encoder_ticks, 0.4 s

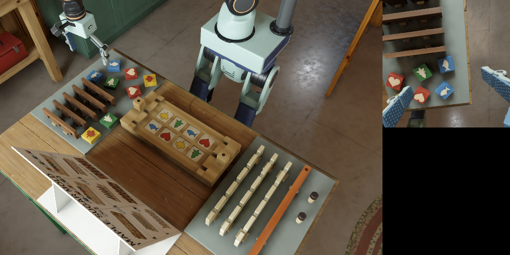R joints 41 36 -1 91 -1 53 -50, 423 -364 124, -2 0 -100, 14 -99 0, 138. Torso joints 405. Base. Camera 935 483 999, -46 -34 -82, -61 79 1
2519,2461,2035,3084,2042,2657,1479,138,405,0,0,2048

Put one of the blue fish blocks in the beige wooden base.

2536,2474,2057,3077,2043,2649,1476,138,405,0,0,2048
